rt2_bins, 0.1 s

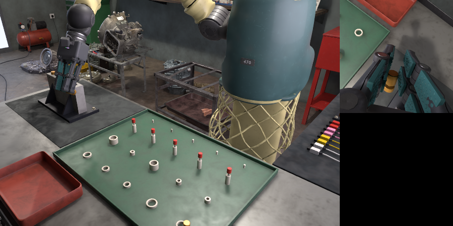R 821 -389 175, 55 12 -83, 21 -98 0, 18. Camera 1323 344 522, -74 -48 -48, -55 84 0

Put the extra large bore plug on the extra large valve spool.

0 121 119 132 130 114 127 231
